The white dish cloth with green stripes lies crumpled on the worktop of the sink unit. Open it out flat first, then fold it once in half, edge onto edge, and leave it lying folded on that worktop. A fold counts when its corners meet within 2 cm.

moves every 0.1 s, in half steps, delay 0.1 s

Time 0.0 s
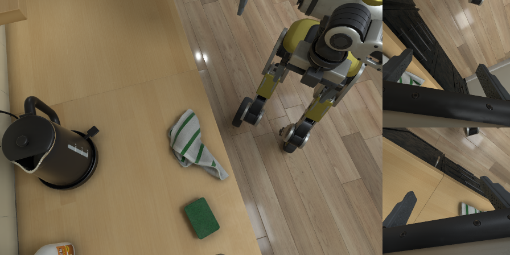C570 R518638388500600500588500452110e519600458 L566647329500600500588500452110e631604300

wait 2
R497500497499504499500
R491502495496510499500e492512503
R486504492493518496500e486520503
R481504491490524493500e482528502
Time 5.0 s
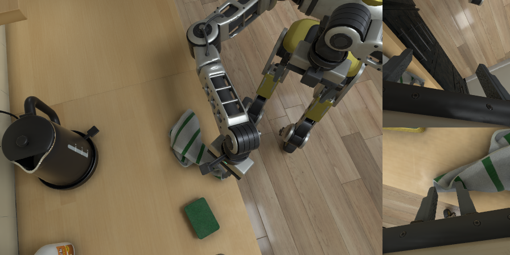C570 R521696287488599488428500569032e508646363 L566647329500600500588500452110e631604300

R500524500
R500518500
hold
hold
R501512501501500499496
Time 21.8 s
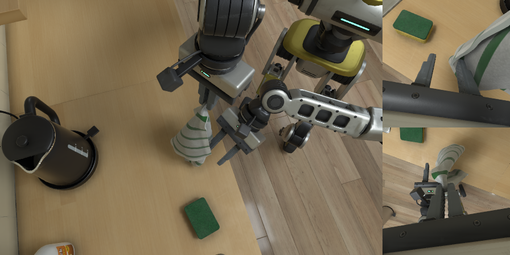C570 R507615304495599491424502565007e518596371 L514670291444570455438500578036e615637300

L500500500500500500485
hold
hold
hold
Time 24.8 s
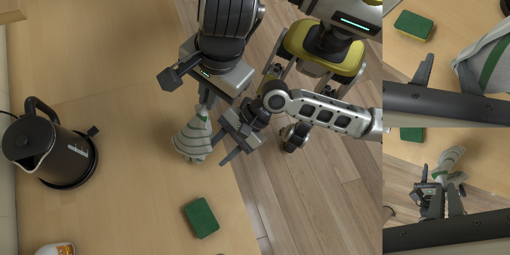C570 R507615304495599491424502565007e518596371 L516669292444570455438500578042e617637299

R500500500499512499500 L536482528499504501500
R500500500500522500500 L542480534500506503500
R500500500500530500500 L547478538500506503500e532484480
R500500500499538499500 L548480539497508503500
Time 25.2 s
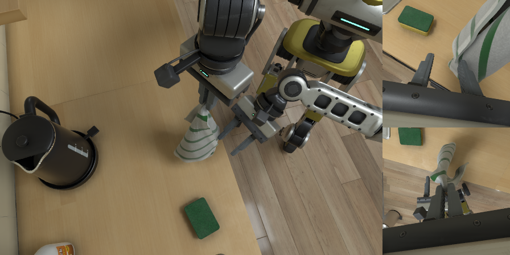C570 R507616304494599491434503575007e518596371 L525664300441568457441499580042e623635295

R500500500497546500500 L547480541497512503500
R501500499496554499500 L544482535499514504500
R501500499497560497500 L539484528497514506500
R500500500496564496500 L533486520497514506500
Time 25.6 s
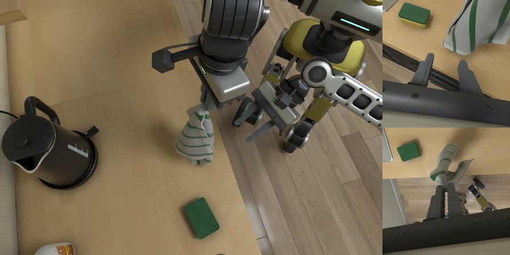C570 R507616304493599491462505592006e518596371 L533661306435565461447499585042e629633292

R500500500496566496500 L527488512497514506500
R500500500496566496500 L523488502497514506500
R500500500496564496500 L518488495497514506500
R500500500494564495490 L514488488499512504500
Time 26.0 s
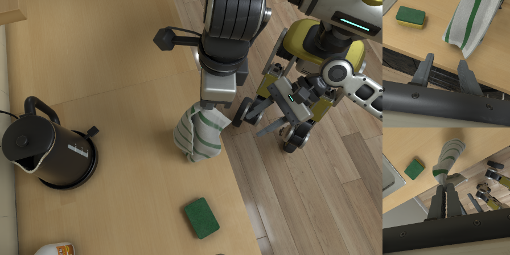C570 R507616304492599492514509599005e519595371 L539658308428561467458499591042e639634288

R500500500494566495500 L511488483497512503500
R500500500494566492500 L509490478497510503500
R500500500494564492500 L509490478499510504500
R499500501495564493500 L509490478499510504500
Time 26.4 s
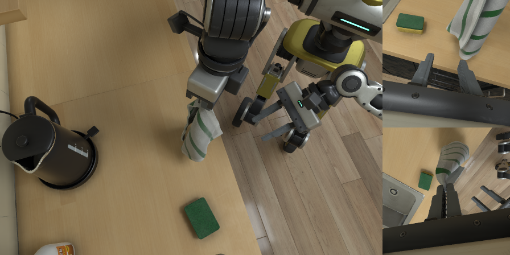C570 R507616304493599492558511581004e519595372 L541655304424559472465499594042e646635286

R501500501495562493500 L508490480499508504500
R501500501495556493500 L508490483497506503500
R500500500495548493500 L506492484499504501500
R500498500497540494500 L505494488499504501500
